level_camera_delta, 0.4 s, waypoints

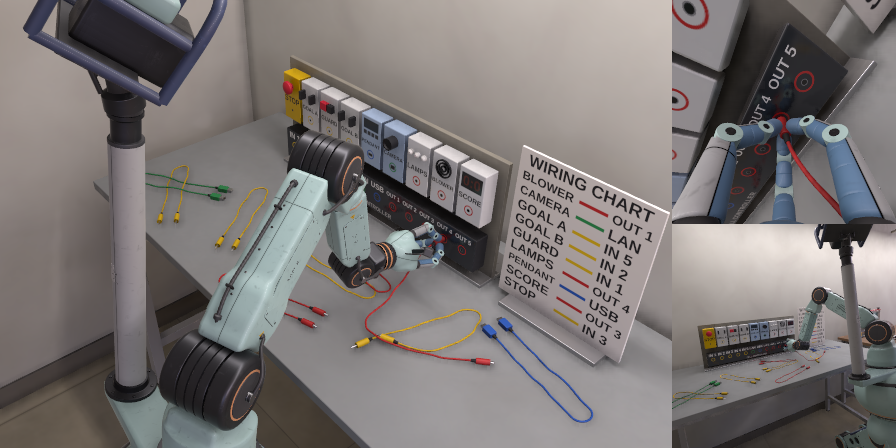R 220 968 1258, 78 23 59, -18 97 -14, 7, tips 0 -11 143, 10 6 144, -10 6 144. Base. Camera 1044, 0 59 81, 100 1 0

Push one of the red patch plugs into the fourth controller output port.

R506499505500500500504t500518489i475485481m524486482 B500500500
